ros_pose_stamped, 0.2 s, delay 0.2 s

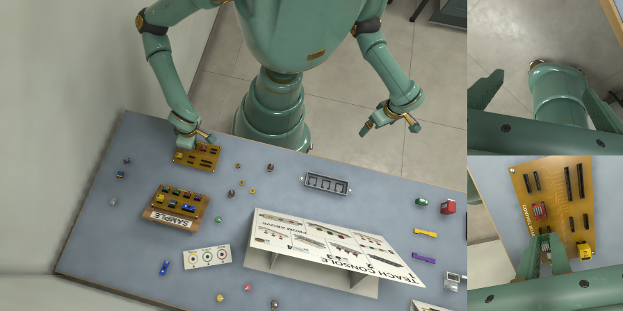R 161 -434 870, -2 1 -100, 78 -63 -3, 15. L 372 176 879, 0 0 -100, 0 -100 0, 110. Base. Camera 616 -485 1896, -32 15 -94, 41 91 0
right_pose: {position: {x: 0.1605, y: -0.4344, z: 0.8699}, orientation: {x: -0.902, y: -0.431, z: 0.008, w: 0.012}}
right_gripper: {position: 0.0148}
left_pose: {position: {x: 0.3720, y: 0.1759, z: 0.8790}, orientation: {x: -1.000, y: 0.000, z: 0.000, w: 0.000}}
left_gripper: {position: 0.1100}
base: {forward: 0.0000, left: 0.0000, turn_left: 0.000}

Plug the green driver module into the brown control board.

right_pose: {position: {x: 0.1606, y: -0.4349, z: 0.8673}, orientation: {x: -0.903, y: -0.430, z: 0.008, w: 0.013}}
right_gripper: {position: 0.0052}
left_pose: {position: {x: 0.3722, y: 0.1759, z: 0.8790}, orientation: {x: -1.000, y: 0.000, z: 0.000, w: 0.000}}
